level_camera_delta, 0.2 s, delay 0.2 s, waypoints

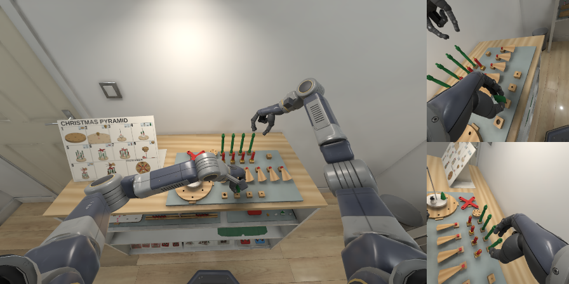R 213 398 520, -14 98 -16, -74 0 68, 34, tips 15 23 124, 24 71 126, 6 72 126, -10 40 66, -22 39 59. L 100 535 308, 15 98 -14, -66 0 -76, 12, tips 14 -32 124, 24 -58 125, 6 -60 126, -10 -42 56, -22 -42 51. Base. Camera 619, 0 67 74, 100 0 0

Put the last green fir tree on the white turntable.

R499499500500500500501t500500500i500500500m500500500r500500500l500500500 L464470481500500501488t503484495i498510496m499510495r500500500l501500500 B500500500
